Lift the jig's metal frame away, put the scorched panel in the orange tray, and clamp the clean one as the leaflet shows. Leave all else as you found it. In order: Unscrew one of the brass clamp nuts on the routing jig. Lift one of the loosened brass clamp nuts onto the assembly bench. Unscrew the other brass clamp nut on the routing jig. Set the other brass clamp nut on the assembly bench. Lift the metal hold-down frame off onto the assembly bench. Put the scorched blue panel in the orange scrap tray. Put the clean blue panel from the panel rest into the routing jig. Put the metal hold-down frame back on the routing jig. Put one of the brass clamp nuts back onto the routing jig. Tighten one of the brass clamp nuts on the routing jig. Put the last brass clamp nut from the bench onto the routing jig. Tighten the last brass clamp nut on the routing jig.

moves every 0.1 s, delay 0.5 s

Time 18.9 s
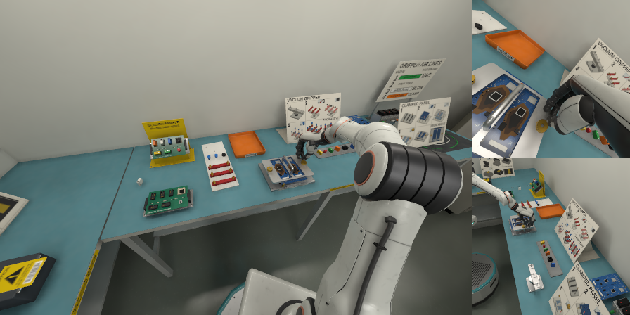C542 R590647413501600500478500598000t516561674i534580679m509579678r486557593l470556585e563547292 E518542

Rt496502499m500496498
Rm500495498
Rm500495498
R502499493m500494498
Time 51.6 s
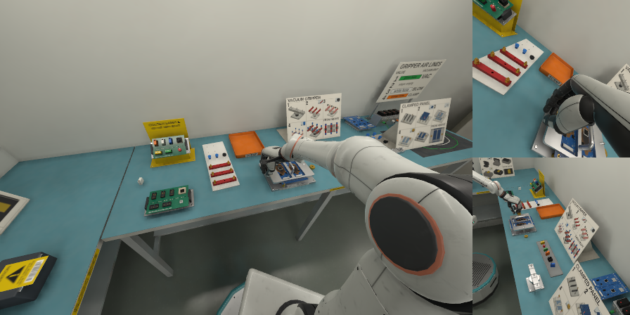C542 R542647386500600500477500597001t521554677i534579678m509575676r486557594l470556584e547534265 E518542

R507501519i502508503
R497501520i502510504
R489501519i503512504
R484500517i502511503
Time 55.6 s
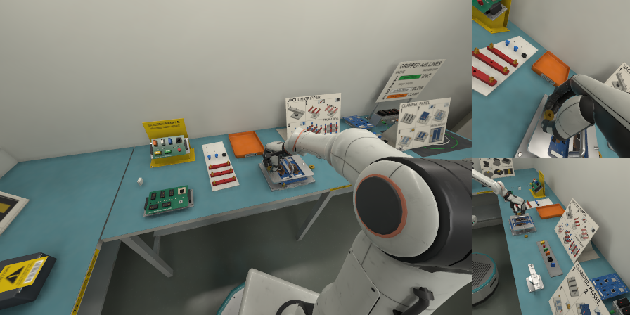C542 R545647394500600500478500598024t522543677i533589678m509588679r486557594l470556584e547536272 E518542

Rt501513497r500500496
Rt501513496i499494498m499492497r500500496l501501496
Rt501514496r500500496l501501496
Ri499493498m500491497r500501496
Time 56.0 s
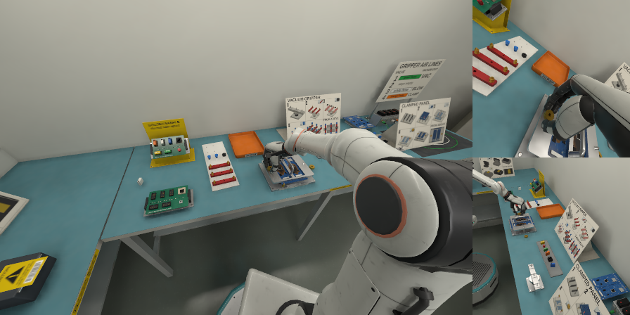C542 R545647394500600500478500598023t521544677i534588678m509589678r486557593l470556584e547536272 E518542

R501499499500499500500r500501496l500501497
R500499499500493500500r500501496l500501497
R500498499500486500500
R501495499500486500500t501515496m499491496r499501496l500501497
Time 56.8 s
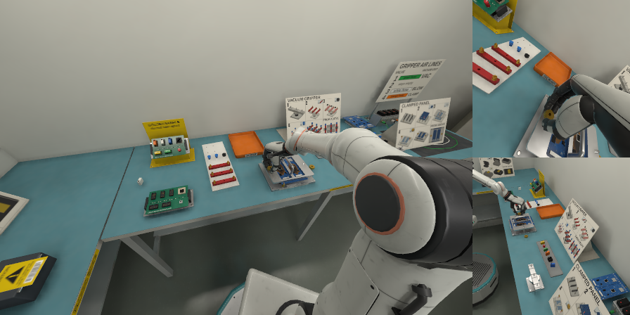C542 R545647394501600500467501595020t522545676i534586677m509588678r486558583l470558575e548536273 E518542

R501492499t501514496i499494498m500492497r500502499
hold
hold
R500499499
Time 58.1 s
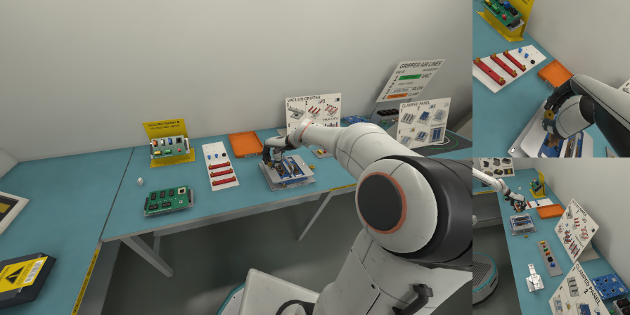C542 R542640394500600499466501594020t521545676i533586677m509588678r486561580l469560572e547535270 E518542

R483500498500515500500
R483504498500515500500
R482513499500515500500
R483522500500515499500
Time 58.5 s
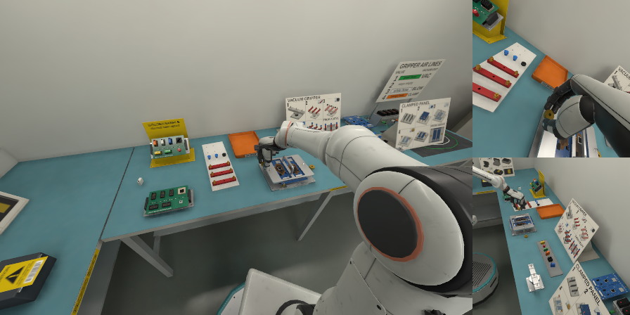C542 R533639394500600499490501599020t521546676i534586677m509588678r486561580l469560572e544534267 E518542

R486529500500513499500
R488532499501510500500
R493531498501505500500
R497527498
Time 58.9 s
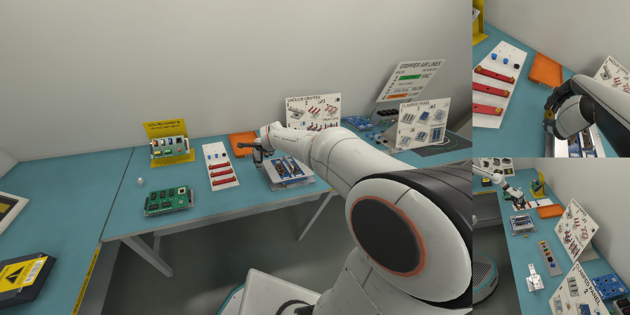C542 R525641394499600499513501599020t521546676i534586677m509588678r486561580l469560572e541535269 E518542

R500518499t502520494m499488495
R501508499t502516495i498493498m499490496
Rt501506499i499497500m500496499
Rt500499500i500501500m500501500
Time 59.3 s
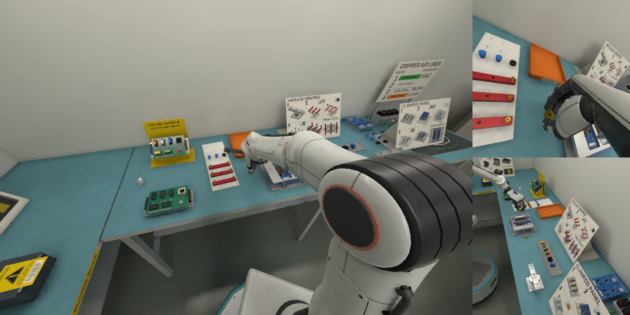C542 R519654394500600499530501595020t521546676i534586677m509588678r486561580l469560572e537537276 E518542

hold
Rt500499499i500502499m500502499
Rt500498500i500502500m500502500
Rt500495500i500505500m500505500r500499501l500499501
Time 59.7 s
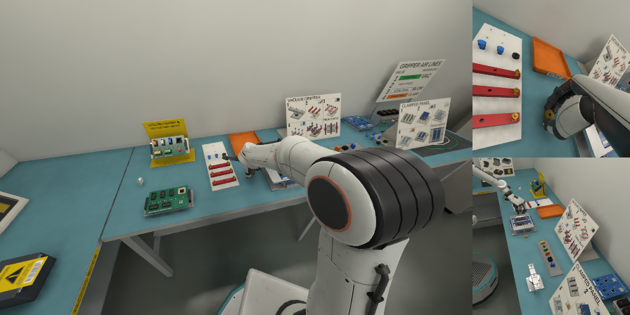C542 R519661394500600499530501595020t521546676i534586677m509588678r486561580l469560572e536539279 E518542

R501499499t500488500i500511500m500511500r500499502l501497504
Rt500486500i500510500m500509500r500497509l502496506
Rt500489500i500507501r500498506l501499506
Rt500497501i500503501r500499504l500499504
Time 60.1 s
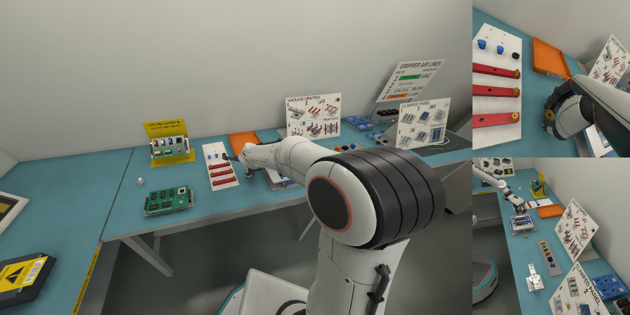C542 R519661394500600499531500595024t521544676i534588677m509590678r486561580l469560572e536539279 E518542

Rt500502501r500500503l500500502
Rl500500502
R501500499500501500500r500500503l501500502
Rt500503500r500500503l501500502
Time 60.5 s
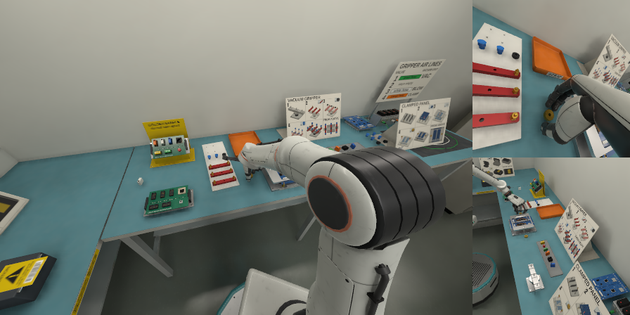C542 R519661394500600499531500595047t521531676i534599677m509600678r486558585l470556577e536539279 E518542

R501500499500500500500t500503499r500500503l501500502
Rt501503499r500500503l500500503
Rr500499502
R501497499
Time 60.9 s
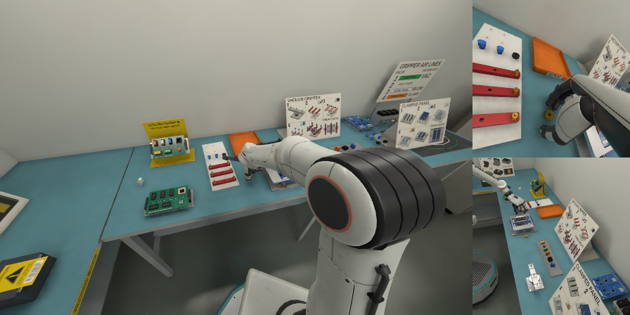C542 R519661394500600499531501595049t521531677i534600678m509601678r486558589l469556581e536539279 E518542

R502484499500501500500t500499500
R505467500500502500500t500498500
R512455500500507500500
R520452500500512500500t500499500
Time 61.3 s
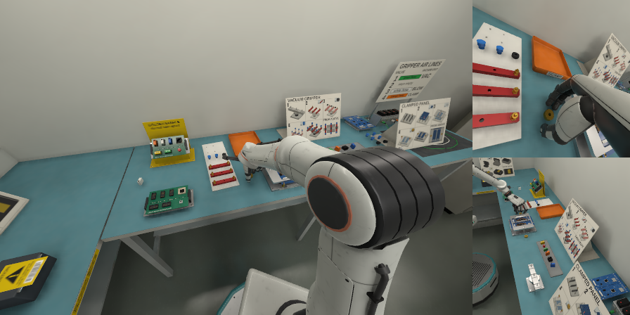C542 R519661394500600499531501595046t521533676i534600678m509601678r486558593l470556584e536539279 E518542

R525456501500514500500
R527463503499515500500t500501500i500498500m500498500
R528476504499516500500t500504500i499497500
R529489503500517499500t500501500i500498500
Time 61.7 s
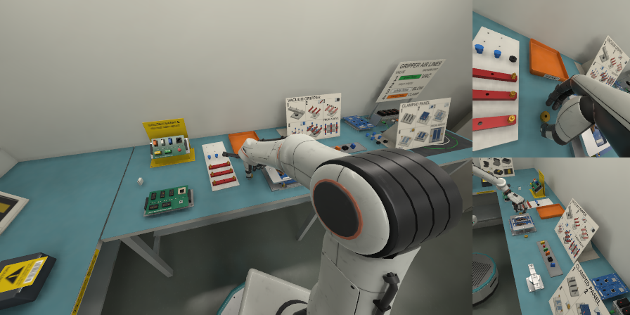C542 R520652394500600499534501594047t521533676i534601678m509601678r486557594l469556584e538536273 E518542

R531497503500518499500t500501500i500498500m500499500
R532499503499519499500t500507499i500495499m500495499r500501497l501500498
R532500504499519499500t500503500i500498500m500497500r499500500l501499500
R532500504500518499500t500503500i500497500l501500500
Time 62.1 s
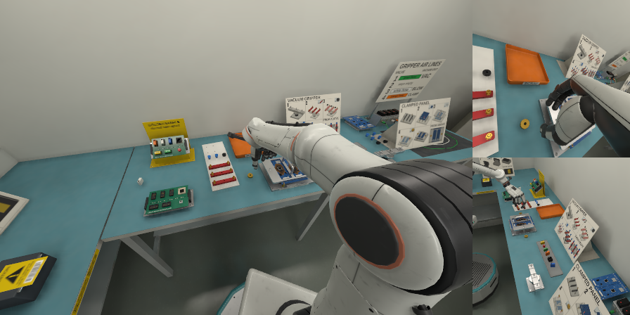C542 R530634395499600500553501585046t521532676i534600678m509600678r486557594l469556584e539535270 E518542

R532501504500518499500t500498501i500500501m500500501r500500502l500500501
R532500504500519499500t500499500i500499500m500499500
R532499504500519499500t500507499i499496499m500495499r500501498l500500498
R531499503500518499500t500503501i500497500m500496500r500500501l501500500
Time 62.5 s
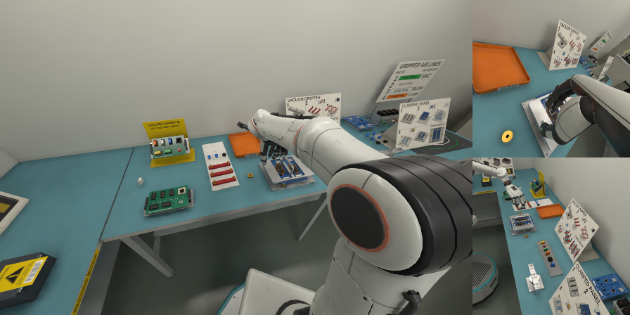C542 R543633397499600499575501566037t522537676i534595678m509596677r486557592l470556584e540537275 E518542

R525503502500514499500t500503501i500498500r500500501
R518507502500510500500t500501500i500498500m500499500r500500501
R511507501500507500500t500501500i500499500
R507505499500504499500
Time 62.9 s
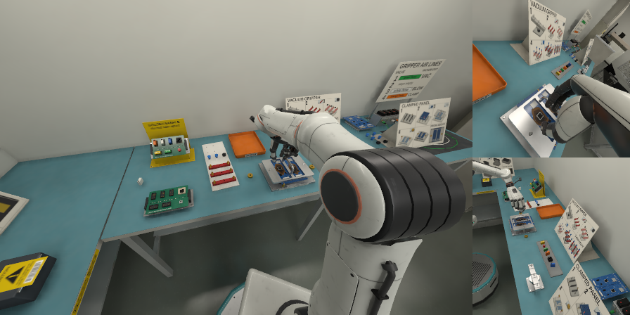C542 R557633399499600500590501543036t522537676i534594678m509595678r486557594l470556584e541540282 E518542

R504502499500502499500i500501500m500501500
hold
hold
hold
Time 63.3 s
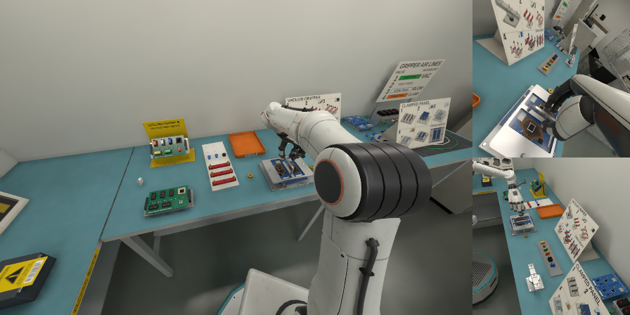C542 R566635400498600500597502525028t522542677i533591678m509591678r486557594l470556584e542542288 E518542

R501505499
R501510499
R502512499
R502510498500500500500
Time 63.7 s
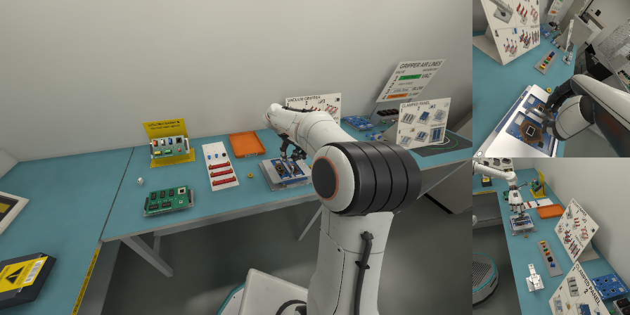C542 R567636400499600500598501522029t522542677i533591678m509592678r486557594l470556584e542543289 E518542

R501505498
hold
hold
Rt500506500i500495500m500496500
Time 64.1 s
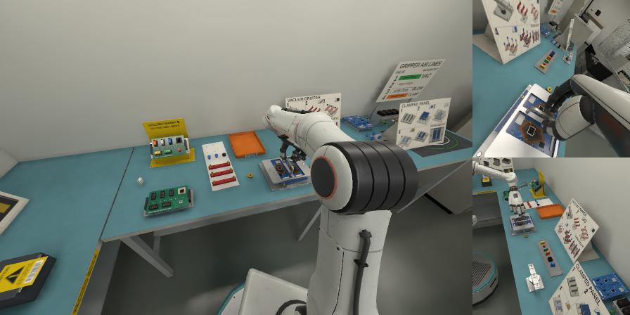C542 R568639400499600499598501522029t522542677i533591678m509592678r486557594l470556584e542544290 E518542

hold
Rt500506500i500495500m500495500
Rt500505500i500495500m500495500
Rt500505500i500495500m500495500
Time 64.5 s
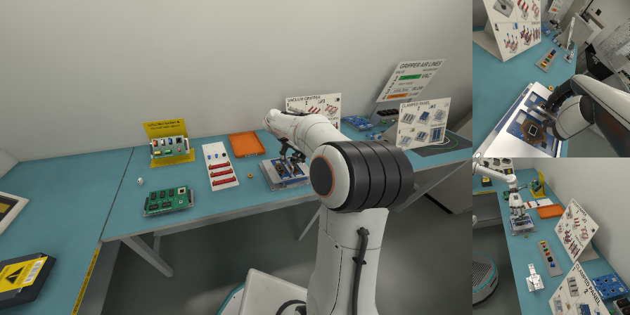C542 R568641400499600499598501522029t522542677i533591678m509592678r486557594l470556584e542544290 E518542

Rt500505500i500495500m500495500
Rt500500499i500495500m500495500
Rt500502499i500499500m500499500
Rt501516494i499494497m499495497r500500498l500500499
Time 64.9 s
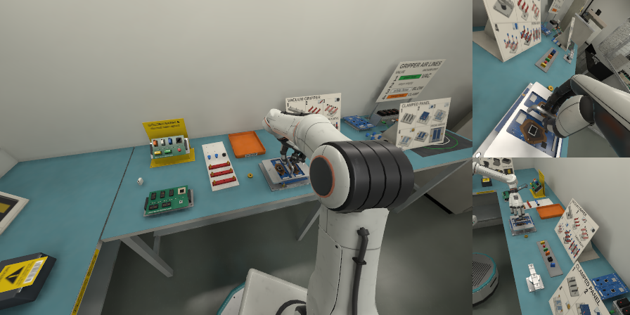C542 R568641400499600499598501522016t522548677i533586678m509587678r486557594l470556584e542544290 E518542

Rt503532488i497487494m499489493r500500496l500500496
Rt505543481i496481492m499482491r500500496
Ri496481492r500500496l501501496
Rm499482491r500500496l501501496
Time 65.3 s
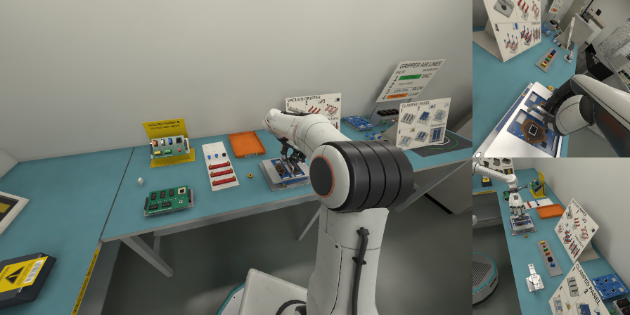C542 R568641400499600499598501522010t522550677i534581678m509581678r486557594l470556584e542544291 E518542

Ri497480492r500500496
Rt505539482i497481492m498483491r500501496l500501497
Rt504537483r500501496l500501497
Rt504535484i497483493m498485492r500501496l500501497
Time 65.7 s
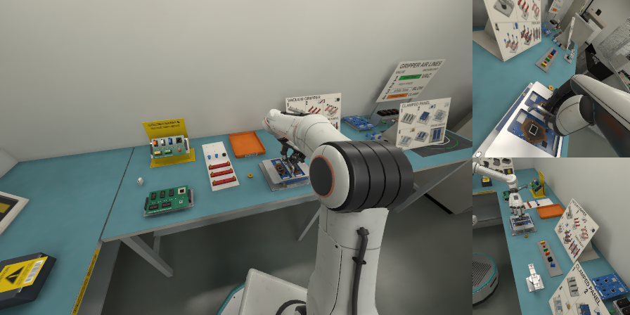C542 R568642400499600499598501522005t522554676i533580677m509580677r486557589l470556580e542544290 E518542

R502497499t504533486i498484494m498486493r499501496l500501497
R502494499
R502489499r499502498l500501498
R502485499
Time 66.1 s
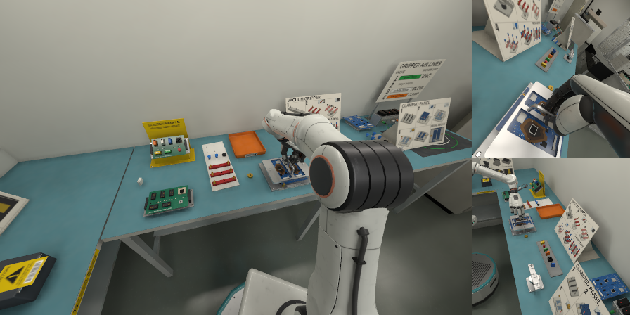C542 R568642400499600499598501522005t522554676i533580677m509580677r486558584l470558576e542544290 E518542

R501482499t503531487r500502499
R501481499i497485494m500486493r500502499
R500480499t503530488
R500483498m499487493
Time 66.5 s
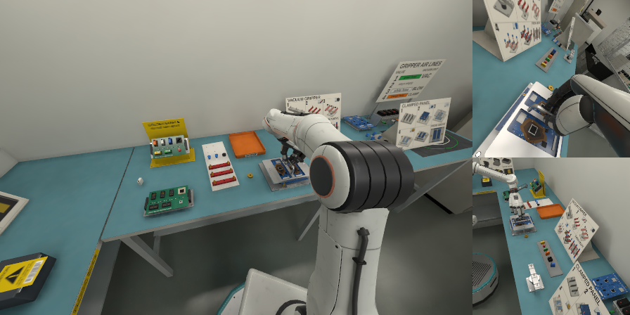C542 R568640400499600499598501522005t522554676i534580678m508581677r486559581l469559573e542544290 E518542

R500488498
R500493499
hold
R501497499
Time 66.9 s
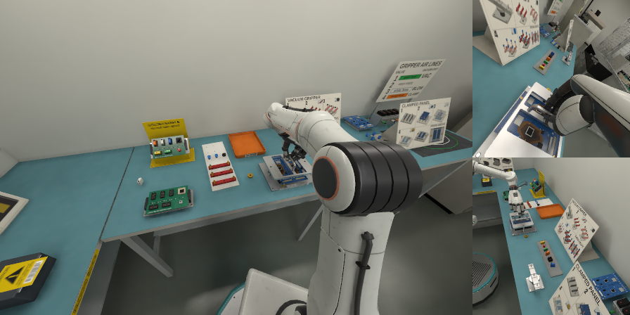C542 R568633400499600499598501522005t522554676i534580678m509581677r486561580l469559572e542543288 E518542

hold
hold
hold
R520492500
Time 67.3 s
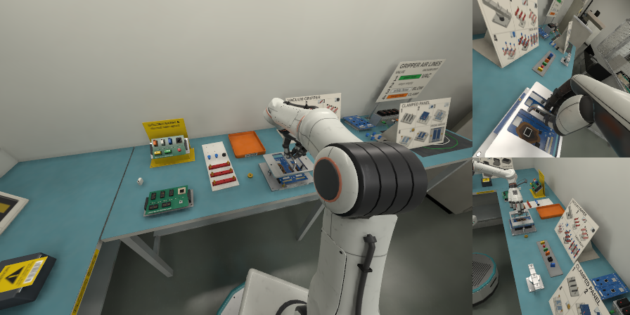C542 R568631400499600499598501522005t522554676i534580678m508581677r486561580l469559572e542542288 E518542

R540487501
R552488502
R554493502t504531487i496484493m500486493
R554497503
